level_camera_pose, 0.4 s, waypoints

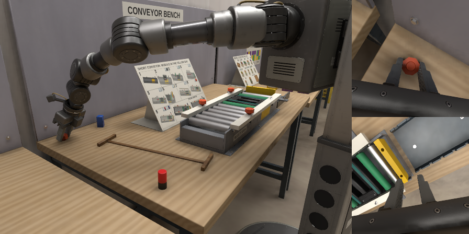R 529 168 1348, 0 100 0, 81 0 59, 30. L -433 376 861, -44 88 15, 32 0 95, 30. Base. Camera 1214, 0 33 95, 100 -1 0
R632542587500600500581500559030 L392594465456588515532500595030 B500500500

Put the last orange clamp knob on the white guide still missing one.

L392592465456588515532500595000
